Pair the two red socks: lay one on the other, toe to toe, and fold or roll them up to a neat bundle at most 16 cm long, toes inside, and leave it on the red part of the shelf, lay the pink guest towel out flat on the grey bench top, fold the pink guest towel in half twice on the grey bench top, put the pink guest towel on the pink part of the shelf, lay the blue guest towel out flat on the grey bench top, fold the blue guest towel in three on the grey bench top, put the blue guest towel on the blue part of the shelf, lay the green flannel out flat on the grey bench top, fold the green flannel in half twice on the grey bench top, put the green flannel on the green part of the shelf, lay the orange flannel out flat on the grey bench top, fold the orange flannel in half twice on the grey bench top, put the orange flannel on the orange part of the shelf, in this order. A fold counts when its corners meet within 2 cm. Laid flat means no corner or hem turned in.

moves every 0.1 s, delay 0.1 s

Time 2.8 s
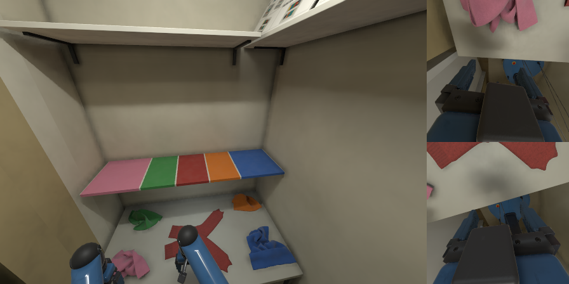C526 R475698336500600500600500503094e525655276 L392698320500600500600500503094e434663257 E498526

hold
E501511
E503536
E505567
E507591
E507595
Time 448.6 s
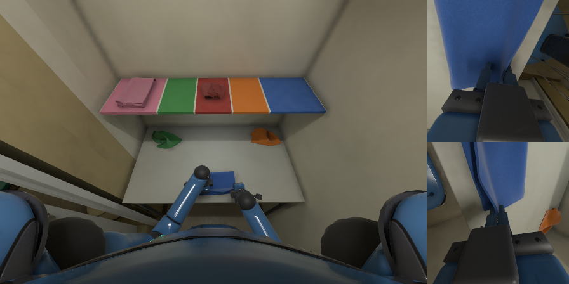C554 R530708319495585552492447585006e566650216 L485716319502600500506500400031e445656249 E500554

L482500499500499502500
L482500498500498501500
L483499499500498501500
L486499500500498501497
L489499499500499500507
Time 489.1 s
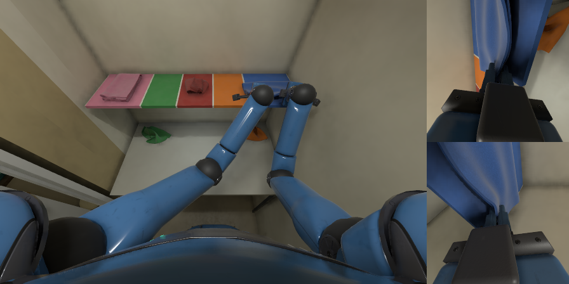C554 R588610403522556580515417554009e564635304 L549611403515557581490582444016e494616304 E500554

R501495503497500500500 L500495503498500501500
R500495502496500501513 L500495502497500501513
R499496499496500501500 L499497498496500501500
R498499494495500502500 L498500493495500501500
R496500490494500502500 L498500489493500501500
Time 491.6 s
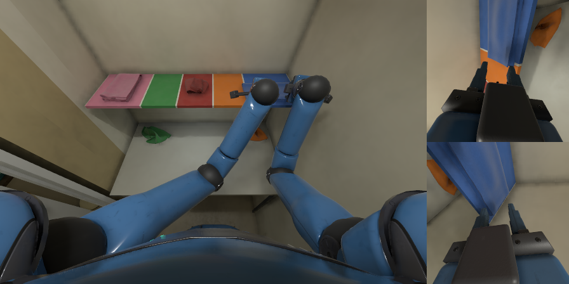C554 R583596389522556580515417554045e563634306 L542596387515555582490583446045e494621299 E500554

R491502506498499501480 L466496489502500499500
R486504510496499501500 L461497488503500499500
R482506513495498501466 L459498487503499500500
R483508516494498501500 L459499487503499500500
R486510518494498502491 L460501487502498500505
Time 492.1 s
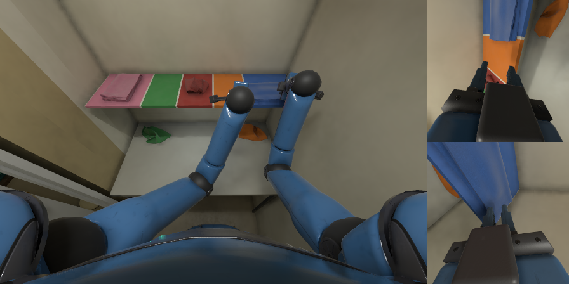C554 R576599396519562576515422561011e560630310 L521595381515551585491586450045e484631296 E500554

R489512519494498502500 L462504486502497500500
R492513519493499502500 L462507485502496500504
R494513519493499502500 L464510485502496500500
R495511519494499501500 L467512487501496500500
R496509515496499501500 L474511490501497500500
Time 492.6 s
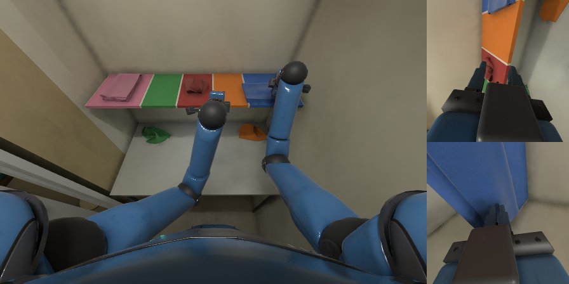C554 R572606406515572568516431570009e558625315 L501599373510548587494588453050e473641289 E500554

R498508511497500501503 L481508493501497500500
R500508506498500500503 L490505496
R500510503499500500503
R500511501500500500503
R500510501501500500495 L501499499
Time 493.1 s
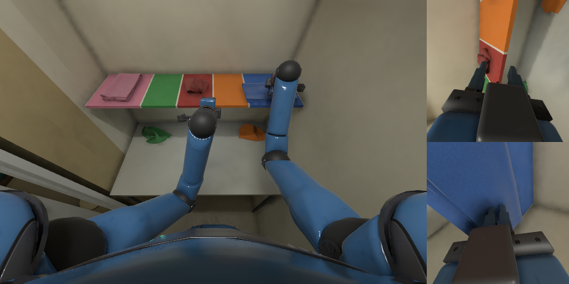C554 R571611410515574565516433573012e558624316 L496602371508547588495588454049e470643286 E500554

R500506500
R500503500
hold
hold
L500500501
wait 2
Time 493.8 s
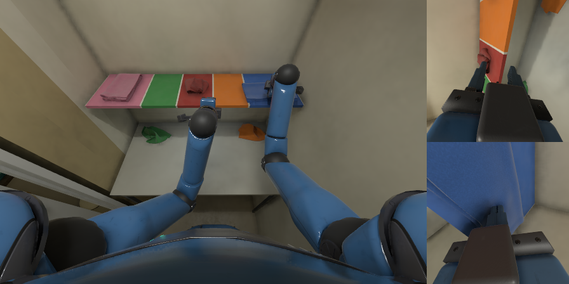C554 R571612410515574566516432572003e558625315 L496601371508547588495588454049e470643287 E500554

hold
hold
L500500502
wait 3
R502502501
R504502501
R506502501499501500500
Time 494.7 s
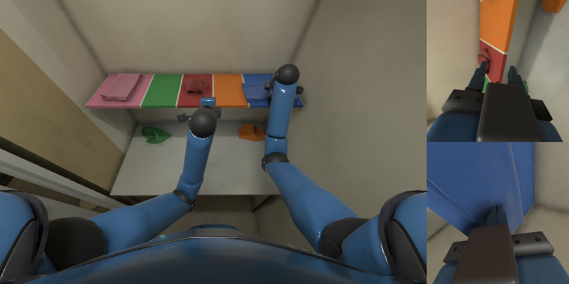C554 R572612410515574566516432572003e558625315 L496601372508547588495588454049e470643287 E500554

R508502501
R510502501
R510501501500502500500
R508501500
R506502500 L501500500
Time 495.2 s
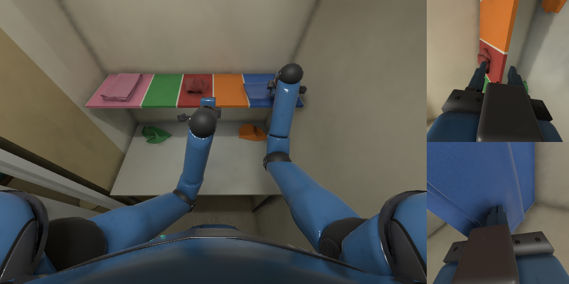C554 R575612411516574566517433572003e560625315 L496601372508547588495588453049e470643287 E500554

R504502500
hold
hold
R502502500499502500500
R502502501499503500500
R502501501500504500500
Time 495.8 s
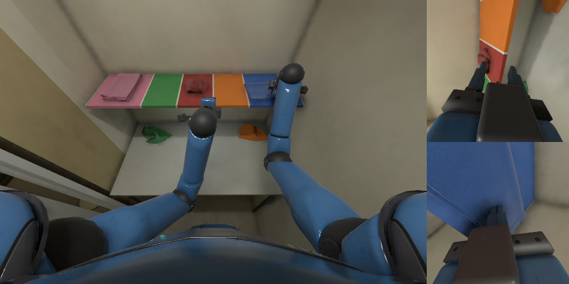C554 R576612411517574565519433572003e560624316 L496601372508547588495588453049e470643287 E500554

R502501501500504500500
R502502501499504500500
R502502501499503500500
R502502501500502500500
hold
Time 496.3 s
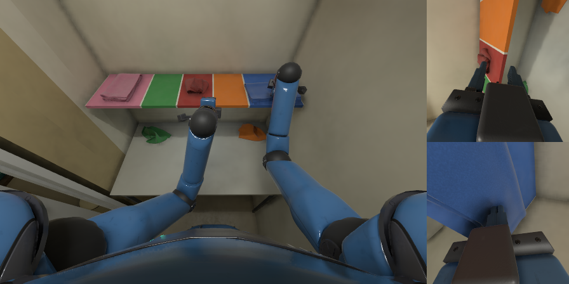C554 R577612411521574564523433571003e559624316 L496601372508547588495588454049e470643287 E500554

hold
R500495500500500499500
R500489500501499499500
R497486498502498499500
R493485494503497499500
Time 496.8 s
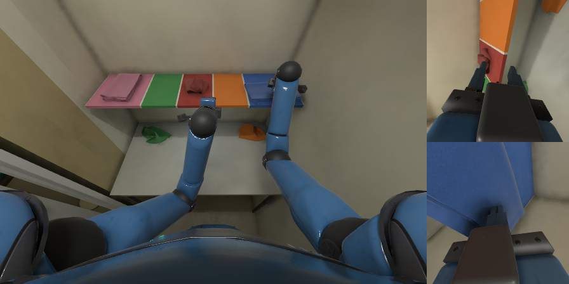C554 R576609411521573565522432570003e559623317 L496601372508547588495588453049e470643286 E500554

R486487491503496499500
R479491489502495500500
R473494488501494500500
R470496488501494500500
R472498488501494500500
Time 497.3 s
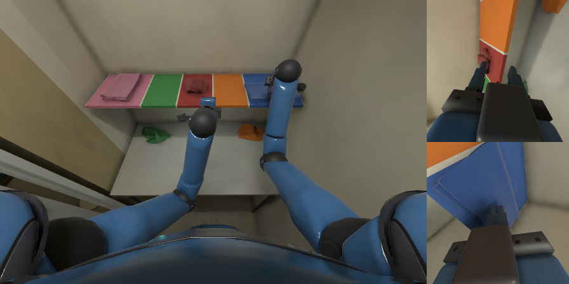C554 R566604405516570569515429569003e554626315 L496601372508547588495588453049e470643287 E500554

R474500488501494500500
R477502489501493500500
R480503490500493500500
R485502491500495500500
R489502493500497500500
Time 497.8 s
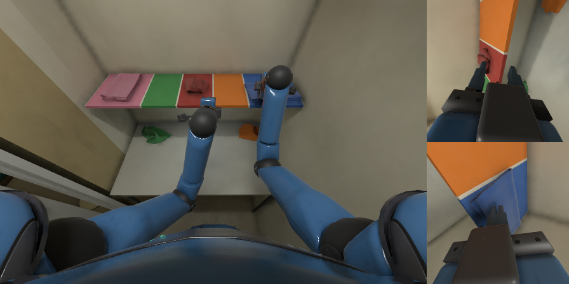C554 R553605400507569572507428569003e550630311 L496601372508547588495588453049e470643287 E500554

R494502497500498500500
hold
hold
hold
hold
hold
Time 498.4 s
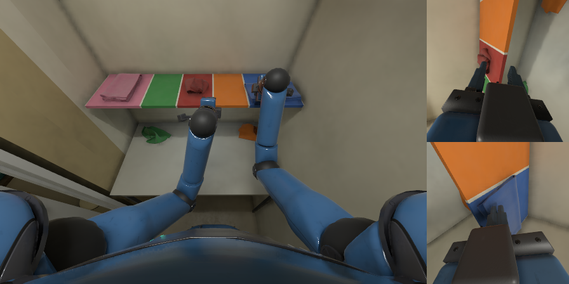C554 R551605398506569572505428569003e549630310 L496601372508547588495588453049e470643287 E500554

R500502499499500500500
R499505499
R499508499499500500500
R500510499499500500500
R500511499498500500500
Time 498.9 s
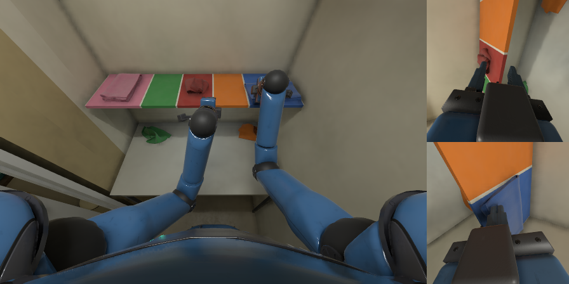C554 R551608398506570571505429570003e549631309 L496601372508547588495588453049e470643286 E500554

R499511499
R499508499499500500500
R499506500
R499503502499501500500
R498501503499502500500
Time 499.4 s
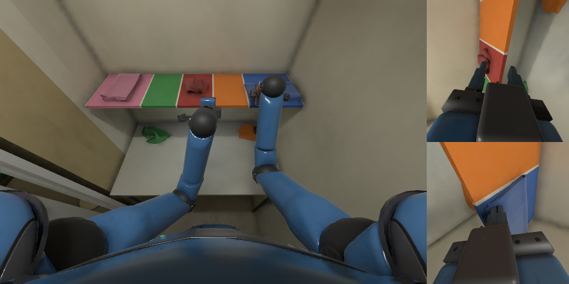C554 R550612398506572569506430571003e549633308 L496601372508547588495588454049e470643287 E500554

R498501505500502500500
R498501506500502500500
R499501506500502500500
R499501506500502500500
hold
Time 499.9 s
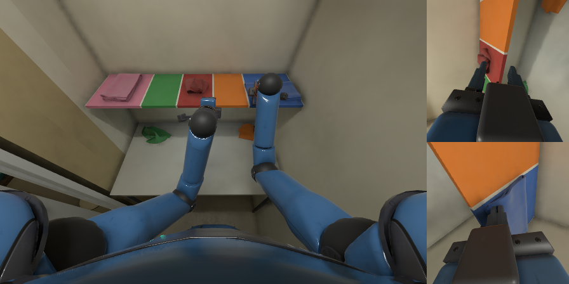C554 R550612401509572569509430571003e548631309 L496601372508547588495588453049e470643287 E500554

hold
hold
R500496500501500500500
R499491499502500500505
R499485498504500500500
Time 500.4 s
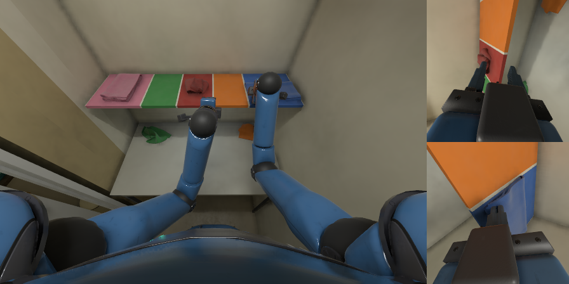C554 R549610401509571570509429570003e548631309 L496601372508547588495588453049e470643287 E500554

R499482495505500499510
R497481491506500499500
R495482487507499499517
R494485483507499499500
R493487479507499499523
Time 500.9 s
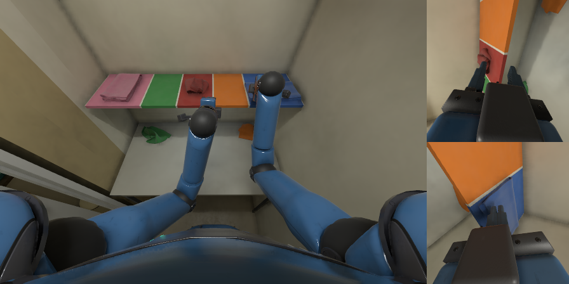C554 R548601395509562578507421561003e546633307 L496601372508547588495588453049e470643287 E500554

R493489476507499500500
R493492475506499500516
R494495479505499499500
R496497484504499499500
R498499491
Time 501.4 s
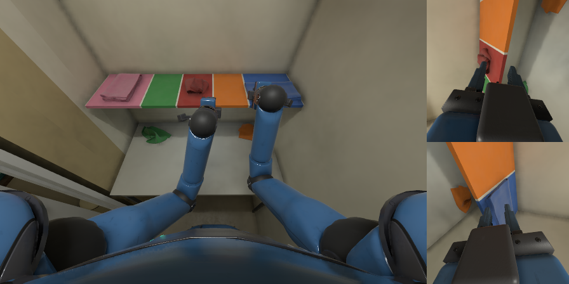C554 R544597384508553585505415553030e544638300 L496601372508547588495588453049e470643287 E500554

hold
hold
hold
hold
hold
R499503496499500501500 L496504499499498498505
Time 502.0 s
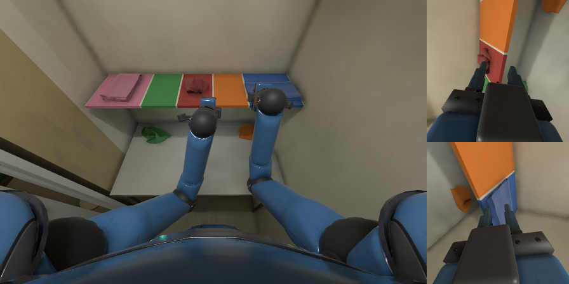C554 R544597383508553585505415552030e544639300 L496601372508547588495588453049e470643286 E500554

R499508493499500502505 L491508498498496495500
R499512490499500502500 L487513497497494493500
R499515488498500502504 L484517497497493491504
R498519485498500503500 L482520497496492490500
R498520484498501503500 L480521497496491489503
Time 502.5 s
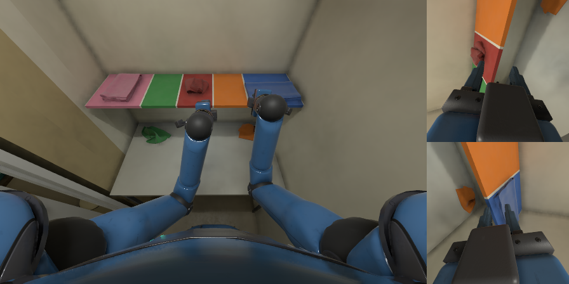C554 R544603378506555583508417555035e545643293 L490608371505550586511586450058e464647282 E500554

R498520485498501503500 L480522496496491489500
R498520485498500504503 L479522496496490489503
R498521485498500504500 L480521496495490488500
R499520486497500503505 L481520497495491488504
R498520486497500503500 L482519497496491489500
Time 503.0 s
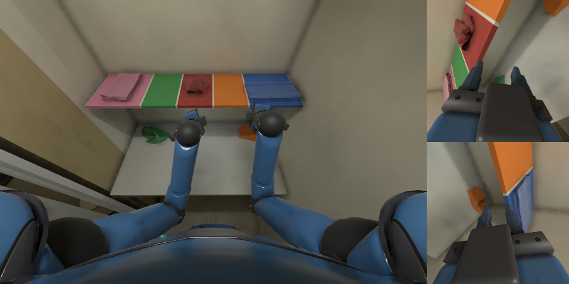C554 R542615370503558581514419558034e547650281 L479620369502557582538576447069e457651276 E500554

R498520487498500503500 L482519497496490489503
R498520487497501503500 L482518497496490489500
R498519487496502503503 L482518497495490490500
R498519487494502503500 L482518497495490490500
R498520488493502502500 L482519497496489490504
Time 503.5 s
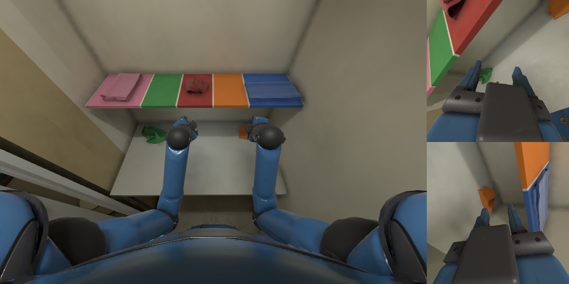C554 R541626363501564577519424562042e548653270 L469630368499563578562561451071e452653271 E500554

R498520488493502502500 L483519497496489491500
R498520487493503502504 L483518498496489491500
R498520487494503502500 L483517499496489490500
R498520488494502502500 L483517499496489490505
R498520488493502503500 L484516498496489491500
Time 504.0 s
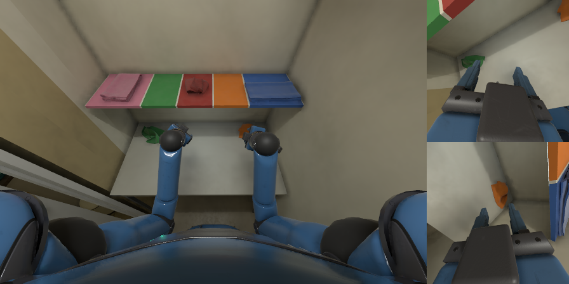C554 R540637356502573569525433570046e549655263 L459641367496569572581544462080e448654267 E500554

R499521488493503503503 L484516499496489491500
R499521488493503502500 L483516499495488490500
R498521488493502502500 L484515499495489490504
R498519490494502502500 L485514499496490491500
R498517491494502502500 L486513498497490492500
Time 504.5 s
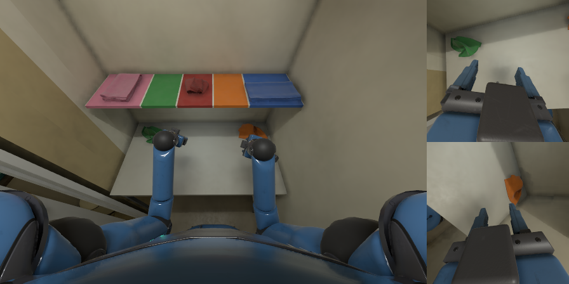C554 R539649349501581559532444577049e550656257 L451649366495576565594525478084e446654266 E500554

R499513493495502502500 L490510498497492494500
R499509495496501501506 L493507499498495496500
L496503500499497498500
R500501499
hold
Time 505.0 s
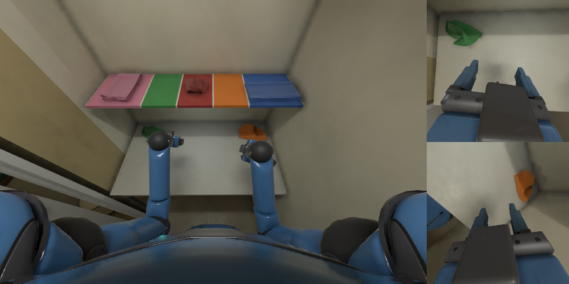C554 R539654347501585553534450580056e550656256 L446654366495579561598516488084e445654265 E500554

R500500500500500500497
hold
hold
hold
B499507500
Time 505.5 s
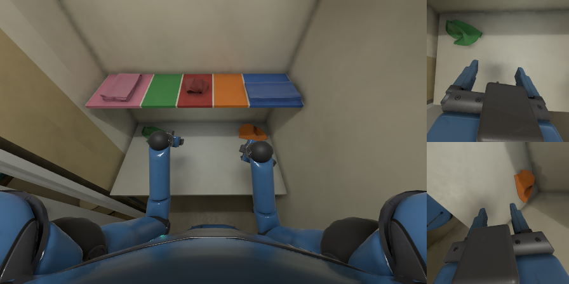C554 R539654347501585553534450580052e550656256 L446654366495579561598516488084e445654265 E500554

B497519500
R498499499 L497500499 B494530500
B493536500
B493538500
B493534500
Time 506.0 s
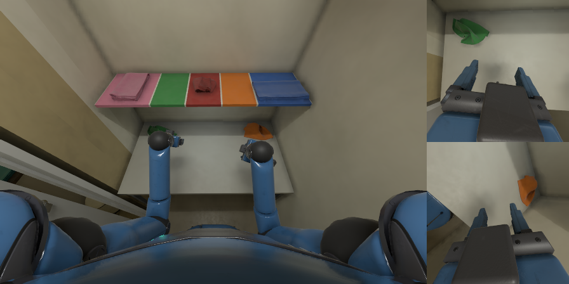C554 R539654347501585553534450580052e551656256 L447654366495579561598516488084e446654266 E500554

B495525500
B498512500
hold
hold
L503499500500500500500
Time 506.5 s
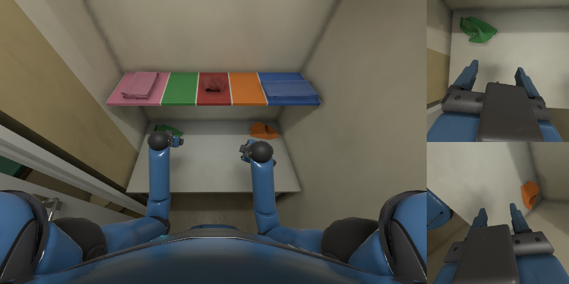C554 R538654347501585553534450580052e549656256 L446653365495579561598516488084e445654265 E500554

L498500499
hold
hold
hold
hold
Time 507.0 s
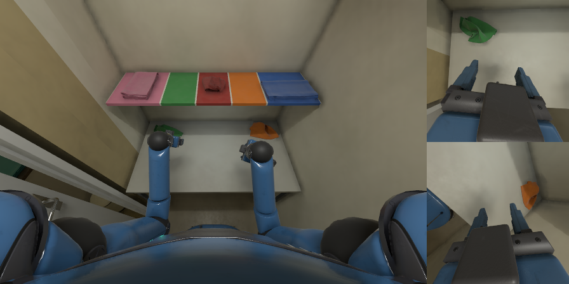C554 R539654347501585553534450580052e551656256 L447654365495579561598516488084e446655265 E500554

hold
hold
R499503500e500503500 L499503500e500503500
R498509499e500510500 L498510499e500510500
R499517499e500517500 L499517499e500518500
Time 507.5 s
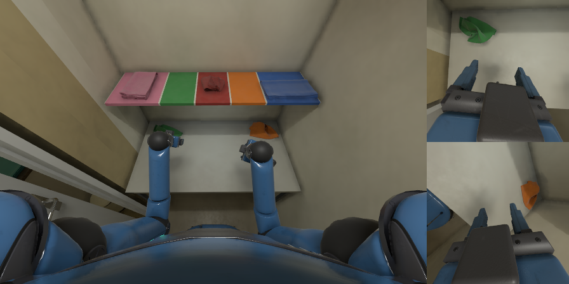C554 R539654347501585553534450580052e550656256 L446654365495579561598516488084e445655265 E500554

R500523500e500521498 L500523500e500521499
R501526501e501521496 L501526501e500521497
R501523500e500520498 L501523500e500520498
R500520500e500520499 L500520500e500520500
R500518500e500520501 L500518500e500520501
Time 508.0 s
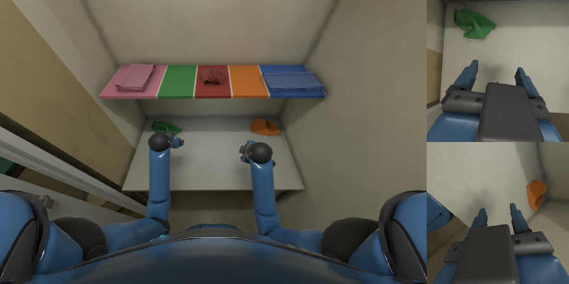C554 R539656347501585553534450580052e550656254 L446656365495579561598516488084e445655264 E500554

R500519500e500520500 L500519500e500520500
R500519500e500520500 L500519500e500520500
R500518500e500520501 L500518500e500520501
R500514500e499520505 L500513500e500519504
hold
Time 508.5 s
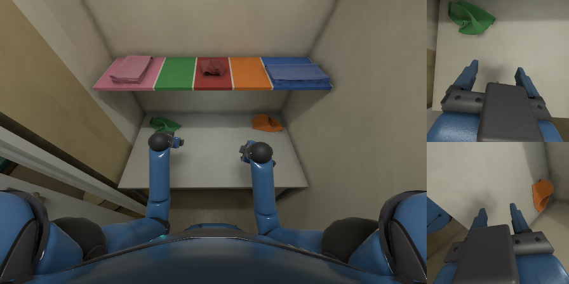C554 R539655347501585553534450580052e550656255 L446654365495579561598516488084e445655265 E500554

hold
L500500499
hold
hold
L495502508500499499500
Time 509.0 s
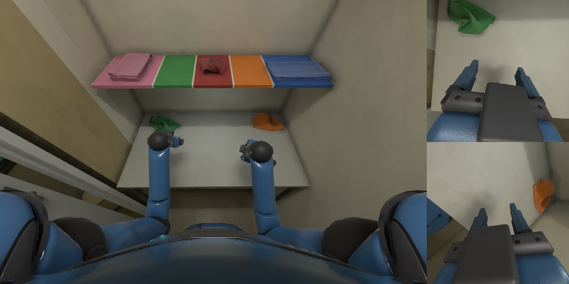C554 R539654347501585553534450580052e550656256 L446654365495579561598516488084e445655265 E500554

L490504517500499499503
L484507526499498498500
L481509533499497497497
L479512536499497497500
L477515535500497497493
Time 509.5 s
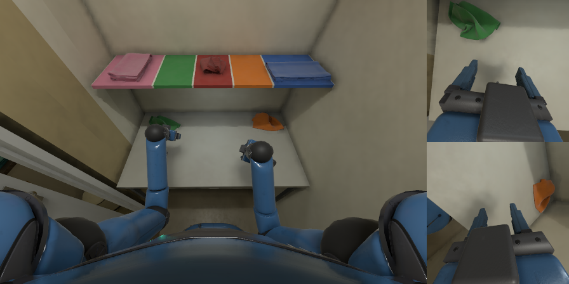C554 R539654347501585553534450580052e550656256 L438658380496580560599511491084e443652276 E500554

L477518534500497497500
L477519533499497497500
L478520532499497497500
L480522531500497497497
L481524530500497497507
